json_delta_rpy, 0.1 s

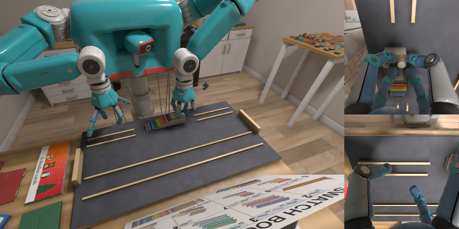R 345 -143 102, 0 0 -100, 71 71 0, 45, tips 0 -29 123, 96 0 108, 0 29 123, -96 0 108. L 360 126 72, -1 0 -100, 71 70 0, 24, tips 0 19 123, 19 0 123, 0 -19 123, -19 0 123. Base. Camera 825 -70 495, -72 23 -65, 31 95 -1

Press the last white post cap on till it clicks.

{"left": {"position": {"x": -0.1, "y": 0.1, "z": -0.4}}}
